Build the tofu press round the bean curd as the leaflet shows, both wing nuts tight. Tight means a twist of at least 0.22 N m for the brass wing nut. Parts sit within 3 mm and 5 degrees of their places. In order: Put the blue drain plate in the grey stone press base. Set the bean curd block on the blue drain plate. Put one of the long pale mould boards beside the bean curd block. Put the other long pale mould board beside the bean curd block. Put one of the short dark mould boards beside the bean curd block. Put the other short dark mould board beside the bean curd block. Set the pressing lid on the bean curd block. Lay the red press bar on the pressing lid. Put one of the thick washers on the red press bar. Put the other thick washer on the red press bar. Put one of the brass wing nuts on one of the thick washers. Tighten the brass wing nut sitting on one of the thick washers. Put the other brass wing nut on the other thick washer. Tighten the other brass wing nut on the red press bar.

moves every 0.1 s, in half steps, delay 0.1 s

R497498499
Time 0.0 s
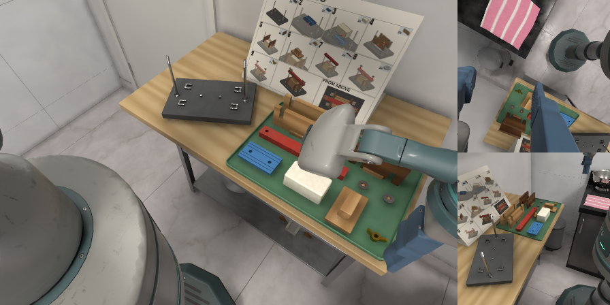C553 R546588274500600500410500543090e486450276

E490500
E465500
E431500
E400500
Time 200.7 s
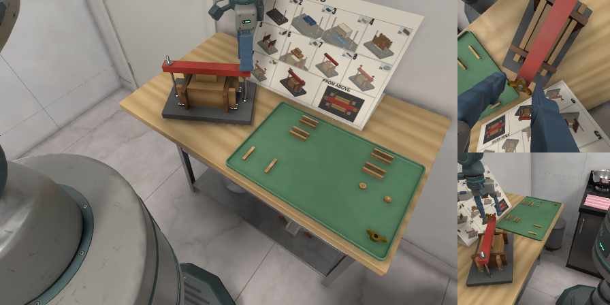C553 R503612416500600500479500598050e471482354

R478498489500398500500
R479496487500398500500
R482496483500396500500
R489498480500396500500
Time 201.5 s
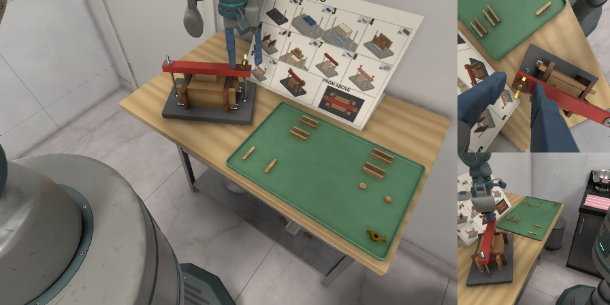C553 R498612409500600500402500481050e469477351

R508496479500398500500
R510496480498398499500
R514498483498396499500
R517498486500400500500
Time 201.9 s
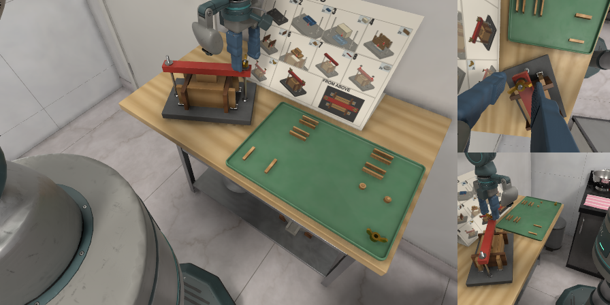C553 R501612405500600500443500418050e470476350

R514498493500418500500
R511496500500442500500
R504498501499470498500
R502498500500490498487
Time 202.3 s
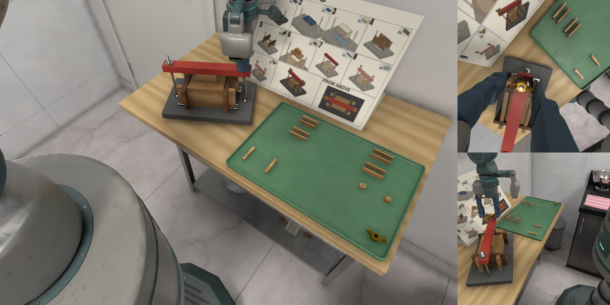C553 R503612404500600500485500401050e472476349

hold
hold
hold
hold
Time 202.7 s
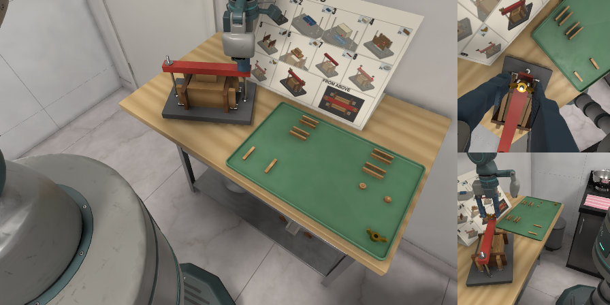C553 R503612404500600500486500401042e472476349

R498498498502500500493
R498498498502500500504
hold
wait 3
R496498499500516500500
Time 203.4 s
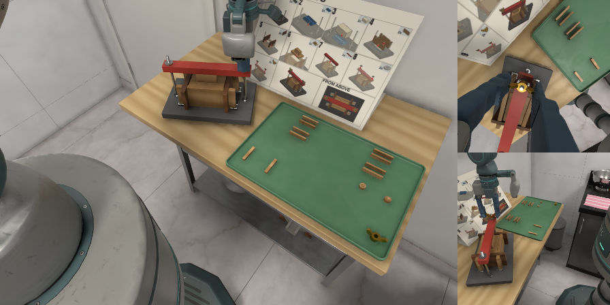C553 R503612404500600500486500401042e472476349

R492498499500534500500
R490498500500552500500
R488498503501562502500
R487498505501568502500
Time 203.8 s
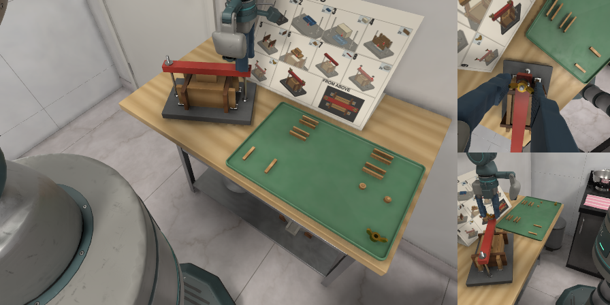C553 R502612405501600500458500409042e471476350

R488496507501568502500
R490498507500568500500
R491498508500568500500
R492496509502570501500
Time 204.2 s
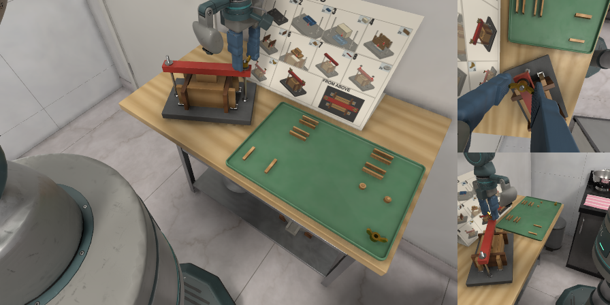C553 R500612407500600499419500442042e470477351

R494496510502570501500
R495496511502568501500
R497498512502568501500
R498496512502568500500
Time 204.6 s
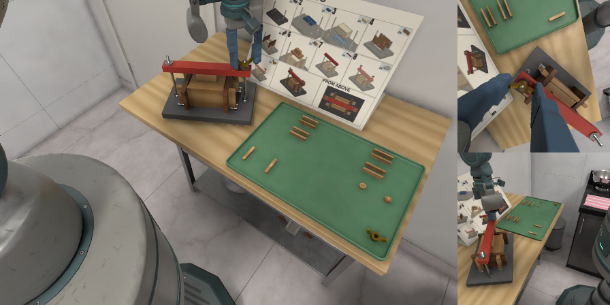C553 R499612409500600499401500490042e469478352

R502496512500568500500
R503496512500570500500
R505496511502570500500
R506498511501568497500
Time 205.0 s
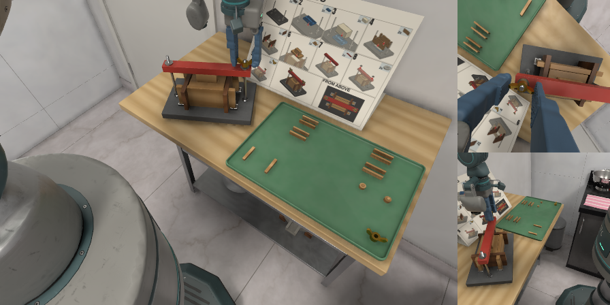C553 R500612412499600499409500541042e470479353

R507498510501568497500
R509496509502568499500
R508496506501568499500
R512496505501568498500
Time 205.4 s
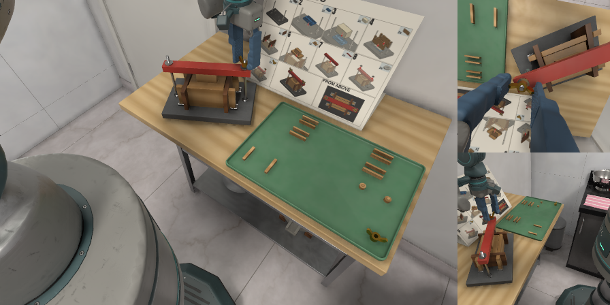C553 R501612414499600499441500581042e470481354

R512496503501568498500
R513496501501568498500
R512498502500566500500
R510498500500556500500
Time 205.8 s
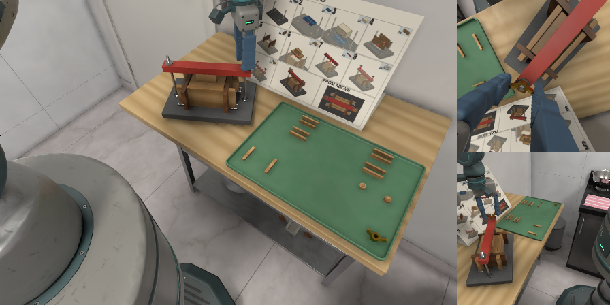C553 R504612415500600500488500599042e472482354

R508498498500542498500
R504498498500522498500
hold
hold
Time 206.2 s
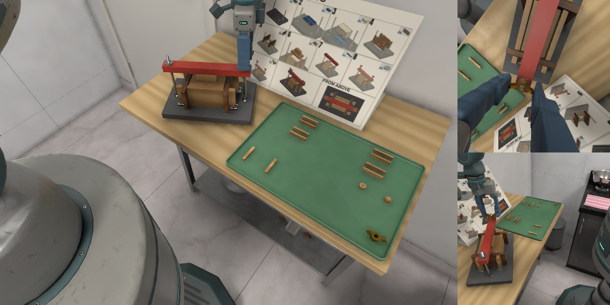C553 R505612415500600500514500599042e472482354

R500498500500500500514
R500498500500500500508
hold
hold
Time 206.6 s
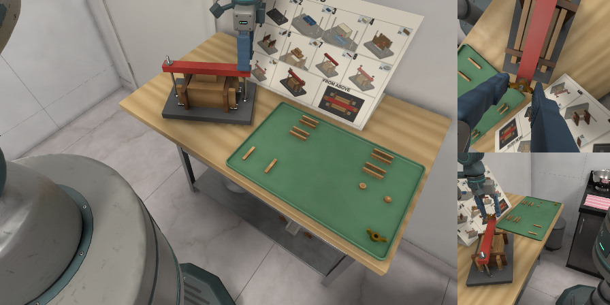C553 R506612415500600500515500599052e472483354

hold
R497496496
R497496496500496500500
R494498501500476500500
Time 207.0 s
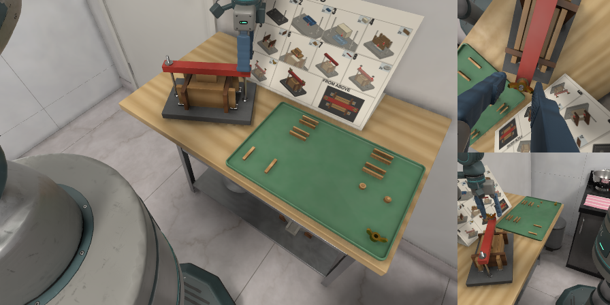C553 R506612415500600500514500599050e472482354

R488498504500452500500
R482498499502426500500
R478496493502406500500
R478496490500398500500
